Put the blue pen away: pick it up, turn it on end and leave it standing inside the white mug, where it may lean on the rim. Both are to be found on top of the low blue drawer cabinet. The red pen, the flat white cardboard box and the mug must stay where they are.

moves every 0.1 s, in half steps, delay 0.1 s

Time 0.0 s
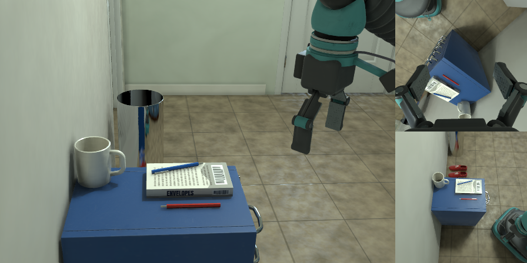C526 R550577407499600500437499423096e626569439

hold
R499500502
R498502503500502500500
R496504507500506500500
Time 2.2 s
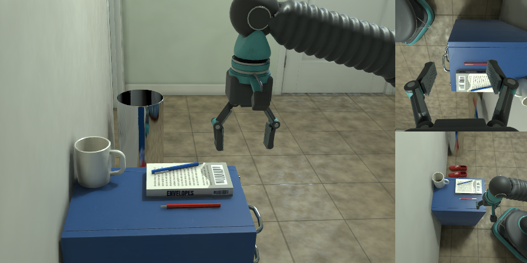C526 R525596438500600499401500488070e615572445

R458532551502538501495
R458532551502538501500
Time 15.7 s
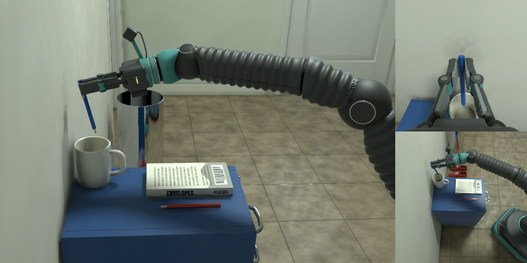C526 R443591491405521478478500598011e589587470

R500502500
R499506502
R499512502
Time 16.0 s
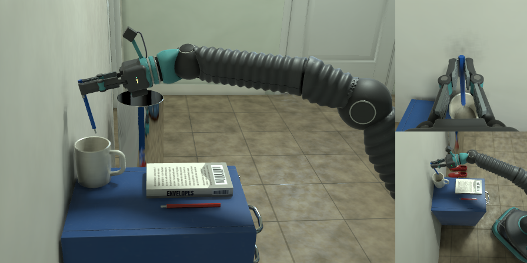C526 R443591491405521478478500598011e589587470

R499516502501500498500
R498522499
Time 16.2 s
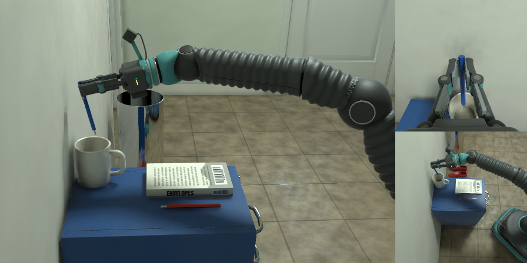C526 R443592491405521478478500598011e589587470

R498526499
R497530501499500497500
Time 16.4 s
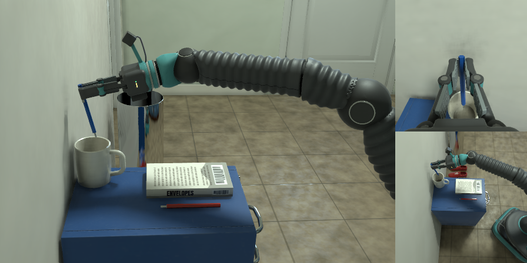C526 R443594491405521478478500598011e589587470

R496532502
R496536499501500498500
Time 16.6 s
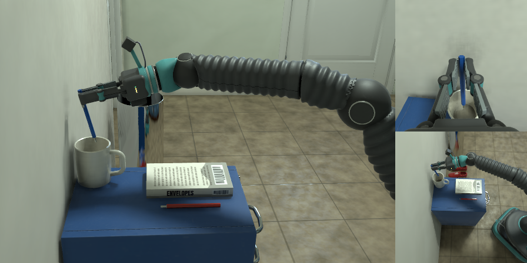C526 R443598491405522478478500598011e588588470

R496536499501500498500
R496536499
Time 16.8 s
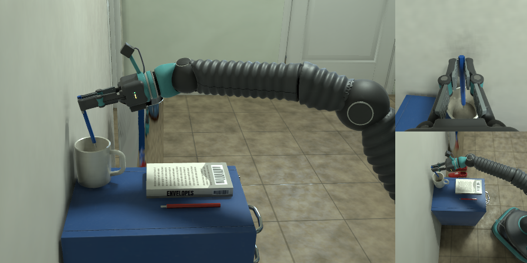C526 R442601491405523478478500598011e588588470

R496538499499500497500
R496536499499500497500
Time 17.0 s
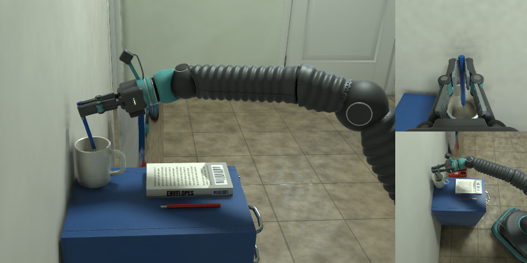C526 R442606491405523478478500598011e587589470

R497534501
R497532501501500498500
